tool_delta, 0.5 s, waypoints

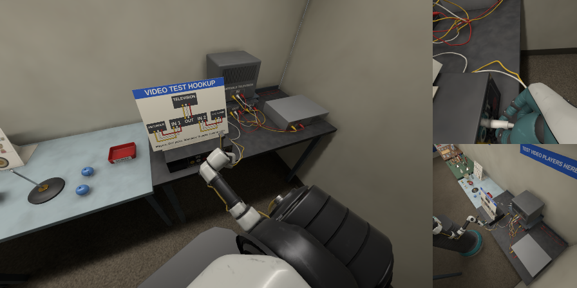R 40 627 498, -38 72 58, 92 34 18, 0, tips 14 37 124, 16 56 125, 7 45 62, -10 43 56, -22 42 51. Base. Head -38 45. Camera 669, 1 73 69, 100 -1 0

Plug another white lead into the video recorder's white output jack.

R500500499500500500511t501491501i499509500m500499508r500498510l500498506 B500500500
